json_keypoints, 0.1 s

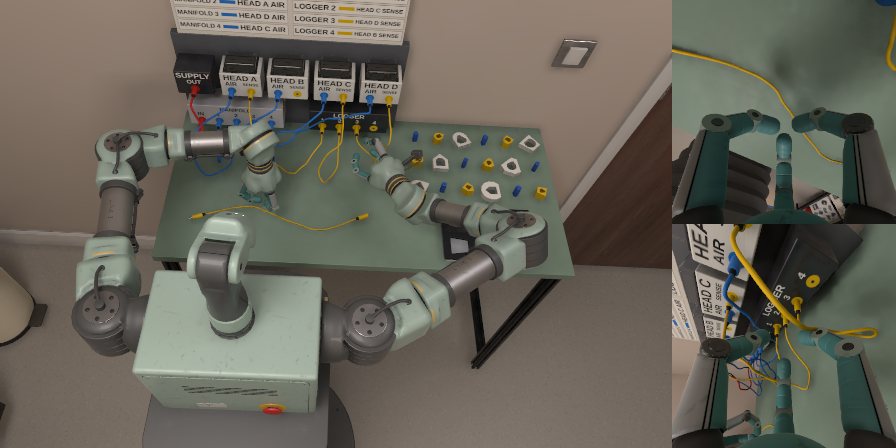R 617 -242 972, 86 45 -24, -27 -1 -96, 38, tips 0 -27 147, 23 14 147, -23 13 146. L 482 15 913, 0 0 -100, 91 -41 0, 14, tips 0 18 131, 12 -7 131, -12 -7 131. Base. Camera -284 -134 2035, 53 -3 -85, 2 -100 5
{"right": {"points": [513.4, -295.2, 1001.2, 624.5, -241.5, 1000.0, 609.2, -241.9, 944.5], "thumb": [0.0, -26.7, 146.7], "index": [23.3, 13.6, 146.6], "middle": [-23.0, 13.3, 146.4]}, "left": {"points": [482.4, 14.9, 1032.7, 498.0, 7.9, 912.7, 466.7, 22.1, 912.7], "thumb": [0.0, 18.2, 131.4], "index": [11.9, -6.7, 131.0], "middle": [-11.9, -6.8, 131.3]}, "base": [0.0, 0.0, 0.000]}

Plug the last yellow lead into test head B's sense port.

{"right": {"points": [507.7, -300.1, 1002.2, 617.8, -244.5, 1000.5, 602.3, -244.9, 945.6], "thumb": [0.0, -26.8, 146.6], "index": [22.9, 13.2, 146.4], "middle": [-23.6, 13.9, 146.4]}, "left": {"points": [485.1, 16.4, 1024.5, 503.3, 8.2, 904.5, 467.4, 24.4, 904.4], "thumb": [0.0, 16.8, 131.5], "index": [15.7, -8.6, 132.3], "middle": [-15.7, -8.7, 132.6]}}
